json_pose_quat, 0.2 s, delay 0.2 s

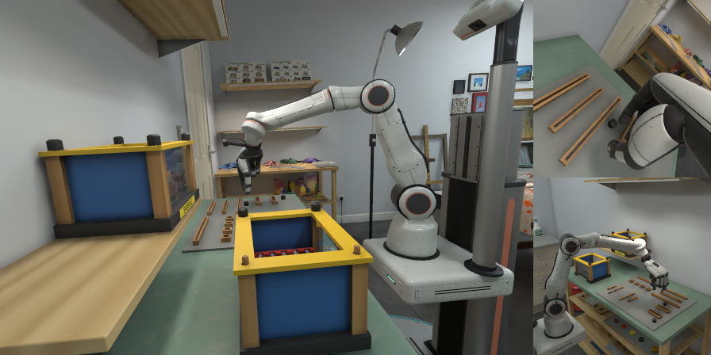R 615 -292 102, 0 -1 -100, 23 -97 1, 19, tips 21 38 176, 21 95 178, 9 62 105, -14 57 94, -30 56 85. Base. Camera 599 813 342, -7 -98 -18, -100 8 -5
{"arm": {"position": [0.615, -0.292, 0.102], "rotation": [0.005, 0.993, 0.117, -0.001], "gripper": 0.019, "thumb": [0.021, 0.038, 0.176], "index": [0.021, 0.095, 0.178], "middle": [0.009, 0.062, 0.105], "ring": [-0.014, 0.057, 0.094], "little": [-0.030, 0.056, 0.085]}, "base": [0.000, 0.000, 0.000]}

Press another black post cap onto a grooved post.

{"arm": {"position": [0.617, -0.343, 0.063], "rotation": [0.010, 0.996, 0.091, 0.001], "index": [0.021, 0.094, 0.178], "little": [-0.030, 0.055, 0.084]}}
